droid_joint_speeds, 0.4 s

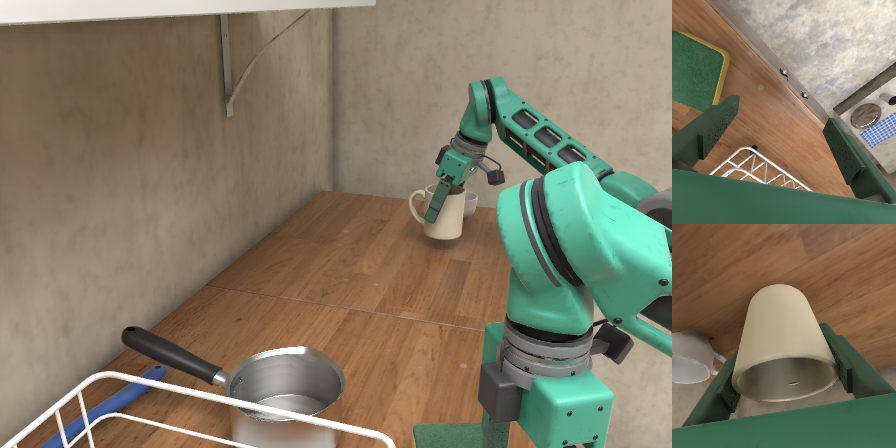R joints 63 -10 47 80 146 120 122, 266 -695 76, 25 -23 -94, 69 72 1, 78. L joints -23 11 30 76 106 164 129, 475 31 86, 0 0 -100, 0 100 0, 104. Torso joints 326. Base. Camera 717 387 483, -20 -91 -35, -98 21 0

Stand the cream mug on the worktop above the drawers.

[0.03, -0.02, -0.08, 0.00, 0.09, -0.14, 0.04, 0.30, 0.00, 0.00, 0.00, 0.00, 0.00, 0.00, 0.00, 0.00, 0.000, 0.000, 0.000, 0.000]
